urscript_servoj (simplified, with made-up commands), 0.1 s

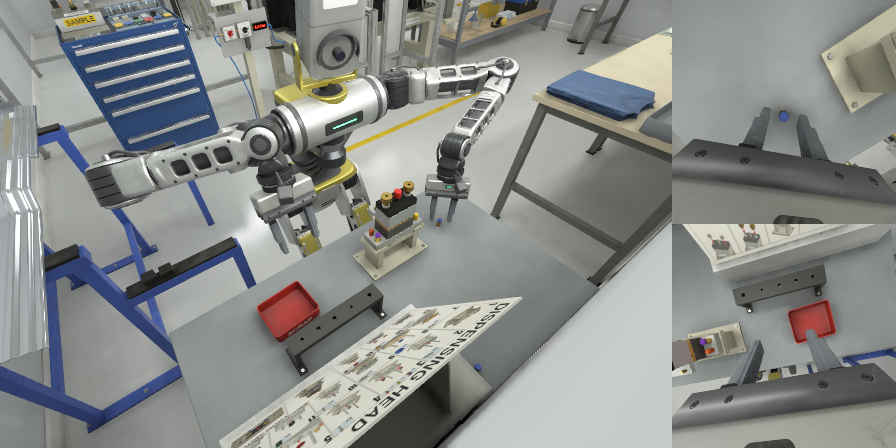R joints 143 78 -112 139 -78 92 62, 320 -267 223, 34 0 -94, -1 -100 -1, 60. L joints 99 60 -114 135 -107 62 32, 343 169 34, 18 -19 -97, -72 -70 0, 38. Torso joints 339. Base. Camera 722 -428 714, -58 36 -73, 57 82 -5
right: servoj([2.4935, 1.3546, -1.9509, 2.4341, -1.3527, 1.6005, 1.0751])
right: rq_move(115)
left: servoj([1.7352, 1.0479, -1.9959, 2.3552, -1.8600, 1.0858, 0.5601])
left: rq_move(168)
set_torso([0.339])
set_base([0.000, 0.000, 0.0000])

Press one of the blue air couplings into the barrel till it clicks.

right: servoj([2.4946, 1.3533, -1.9499, 2.4332, -1.3509, 1.6015, 1.0754])
left: servoj([1.7205, 1.0360, -2.0366, 2.3459, -1.9088, 1.0514, 0.5797])
